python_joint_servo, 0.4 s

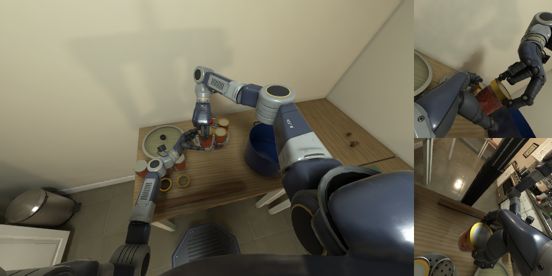R joints 9 86 -94 35 117 -111 -133, 523 -111 248, 0 0 -100, -95 30 0, 64, tips 15 8 124, 24 86 125, 6 87 125, -10 42 56, -22 42 51. L joints -9 10 -6 75 93 -38 -7, 519 -79 201, 0 -100 -7, -100 0 0, 96, tips 15 12 123, 21 -106 124, 4 -106 125, -12 -107 121, -28 -103 103. Torso joints 689. Base. Camera 108 -18 743, 60 -14 -79, -23 -97 0
right.servo_j([0.163, 1.493, -1.636, 0.610, 2.039, -1.934, -2.323])
right.gripper.move(0.064)
right.move_thumb(0.015, 0.008, 0.124)
right.move_index(0.024, 0.086, 0.125)
right.move_middle(0.006, 0.087, 0.125)
right.move_ring(-0.010, 0.042, 0.056)
right.move_little(-0.022, 0.042, 0.051)
left.servo_j([-0.162, 0.175, -0.101, 1.302, 1.620, -0.668, -0.125])
left.gripper.move(0.096)
left.move_thumb(0.015, 0.012, 0.123)
left.move_index(0.021, -0.106, 0.124)
left.move_middle(0.004, -0.106, 0.125)
left.move_ring(-0.012, -0.107, 0.121)
left.move_little(-0.028, -0.103, 0.103)
torso.move(0.689)
base.move(0.000, 0.000, 0.000)

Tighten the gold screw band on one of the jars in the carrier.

right.servo_j([0.163, 1.496, -1.637, 0.611, 2.038, -1.937, -2.320])
right.gripper.move(0.049)
right.move_thumb(0.017, 0.045, 0.117)
right.move_index(0.022, 0.067, 0.123)
right.move_middle(0.006, 0.067, 0.121)
right.move_ring(-0.011, 0.042, 0.056)
right.move_little(-0.021, 0.041, 0.052)
left.servo_j([-0.267, 0.224, -0.140, 1.233, 1.691, -0.526, -0.177])
left.move_thumb(0.016, 0.013, 0.123)
left.move_ring(-0.012, -0.107, 0.122)
left.move_little(-0.028, -0.105, 0.103)
